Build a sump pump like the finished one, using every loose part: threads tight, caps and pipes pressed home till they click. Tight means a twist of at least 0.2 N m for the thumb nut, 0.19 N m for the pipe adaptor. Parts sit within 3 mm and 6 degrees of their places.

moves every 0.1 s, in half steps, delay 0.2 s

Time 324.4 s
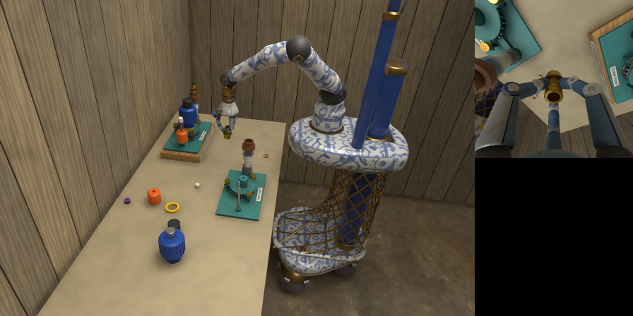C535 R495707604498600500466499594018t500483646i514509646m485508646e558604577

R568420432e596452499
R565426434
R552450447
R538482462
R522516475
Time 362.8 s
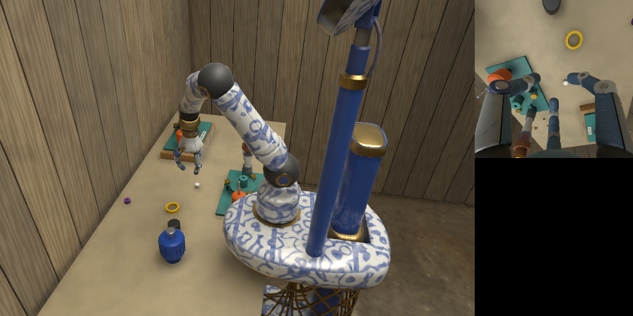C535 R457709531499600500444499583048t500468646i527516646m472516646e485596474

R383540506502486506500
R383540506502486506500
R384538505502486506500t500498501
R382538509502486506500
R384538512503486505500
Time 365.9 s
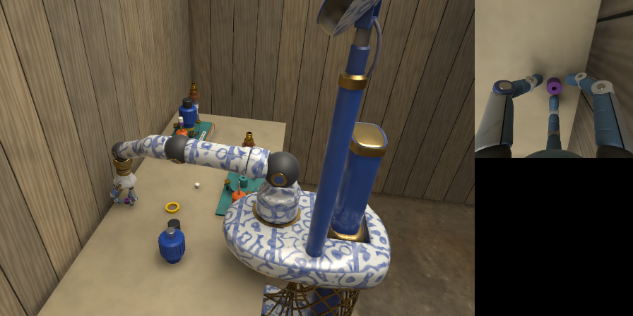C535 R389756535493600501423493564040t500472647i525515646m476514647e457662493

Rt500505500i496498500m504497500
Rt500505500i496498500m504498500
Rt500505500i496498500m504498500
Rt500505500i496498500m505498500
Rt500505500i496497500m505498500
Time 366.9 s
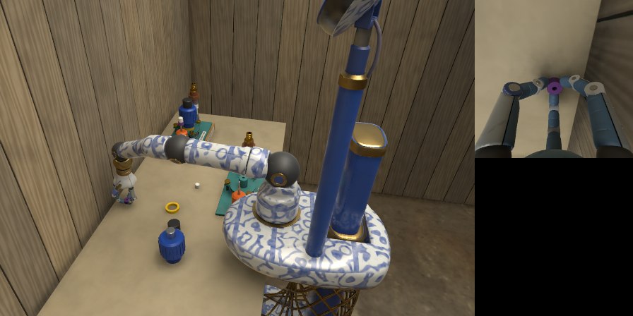C535 R389756535493600501423493564021t500483646i517509646m484509647e457662493

Ri485492492
Rt500512494
hold
hold
R501480502e498486494
R499460503e496476490
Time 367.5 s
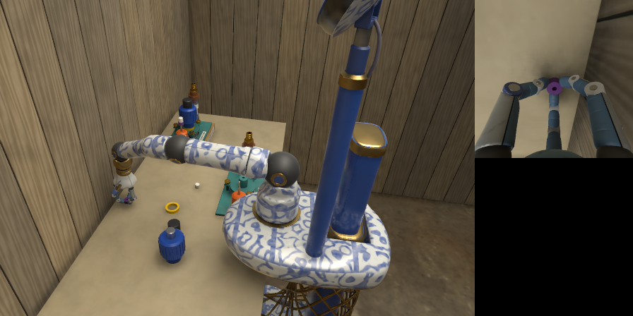C535 R389756535493600501423493564020t500483646i517509646m485509646e457662493

R498458501
R500468500
R502482499
hold
R500498500i484493492m514490492
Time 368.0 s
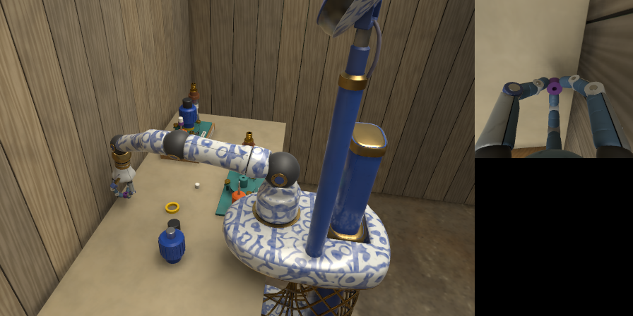C535 R389748535492600501423493564020t500483646i517509646m485509646e456657491

hold
hold
B492498500
B477496500
B463494500
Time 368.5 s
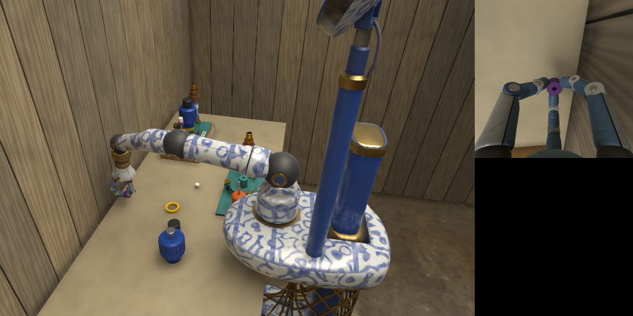C535 R389748535493600501423493564020t500483646i516510646m484509646e456656491

B454492500
R499500498498500501500 B449490501
R500500500 B449491501
B455492500
B467494500
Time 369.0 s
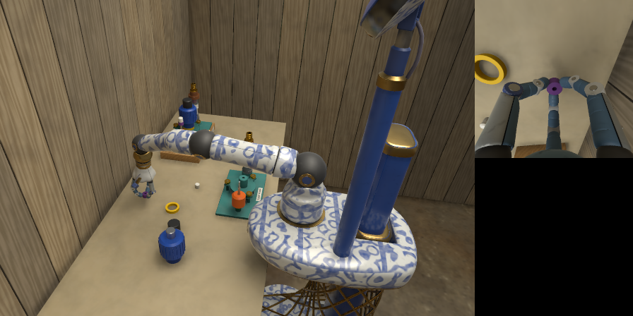C535 R412748535492600501423494564020t500483646i516510646m484509646e477656492

B483497500
hold
hold
hold
R503494501
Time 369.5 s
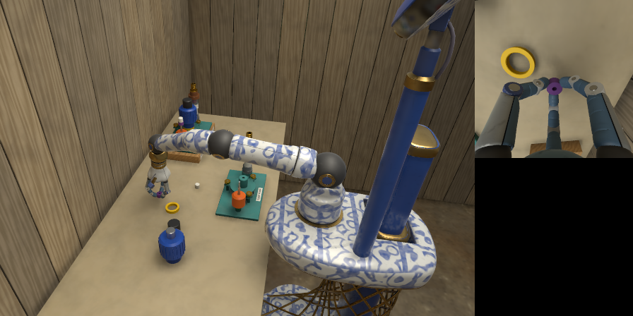C535 R424748535492600501423494564020t500483646i516510646m484509646e492656492

R506472498
R515448498
R548434493
R582432488
R604436481
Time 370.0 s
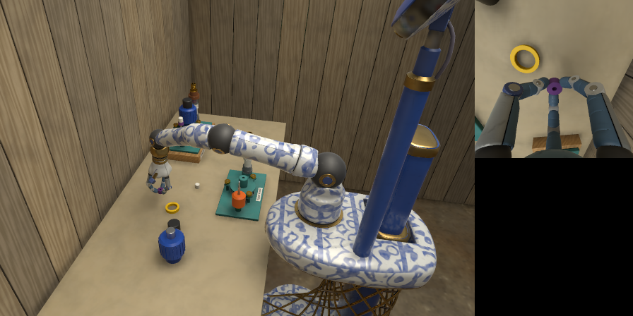C535 R427740535492600501423493564020t500483646i516510646m484509646e492650490

R611440481
R612444483e550400466
R615444484e555410470
R614444482e562416475
R611446481e567422479
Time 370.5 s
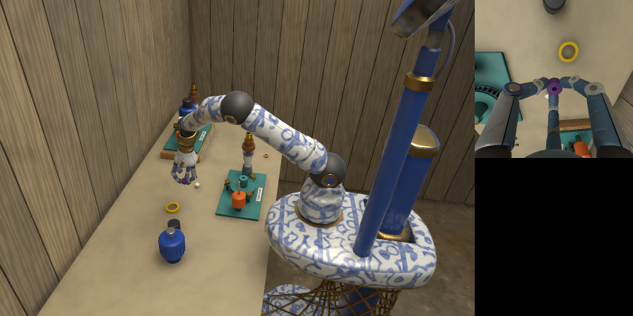C535 R456723531491600501423492563020t500483646i516510646m484508646e502617480

R611446484i485491492m515492491
R614446485
R615446484
R612450483
R597466486
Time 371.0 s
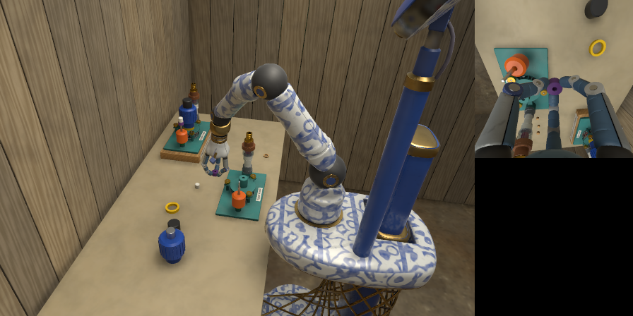C535 R487708526491600501423492563020t500483646i517509646m484509646e523594475

R576486490
R547518496
R522544500
R506544501
R503528501
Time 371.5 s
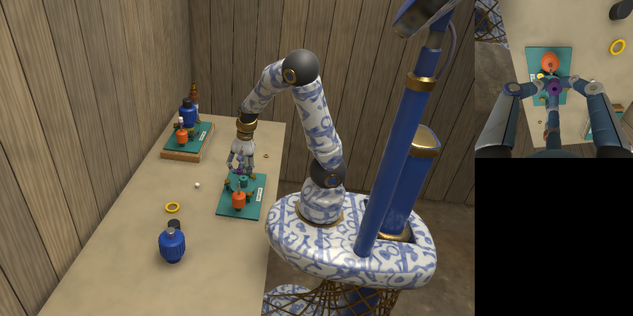C535 R507706522491600501423493563020t500483646i517509646m484509646e542584474

R502514499
R500508500
R500504500
hold
Ri484493492m514491492
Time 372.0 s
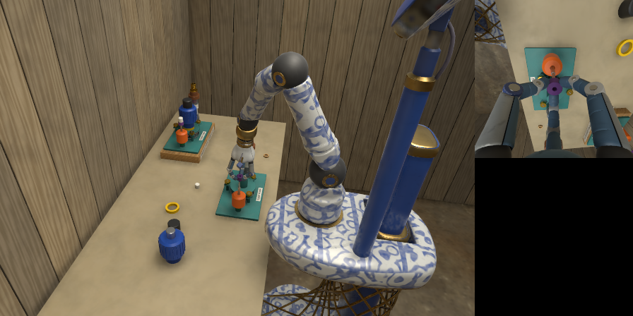C535 R508712522492600501423494564020t500483646i517509646m484509646e536587476

hold
hold
R499508498e487504499
R499516498e482508502
R499524498
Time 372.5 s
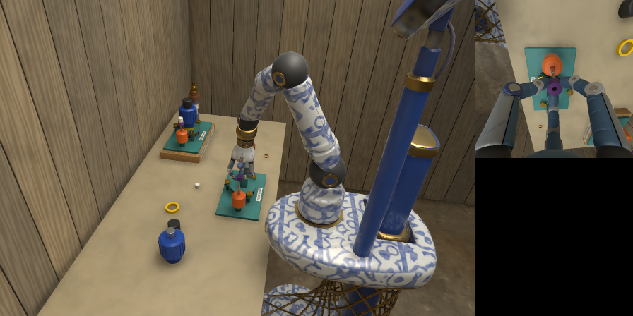C535 R508712522492600501423494564020t500483646i516510646m484509646e536587476

R500528500
R498528501
R498528501
R500522500
R500518500
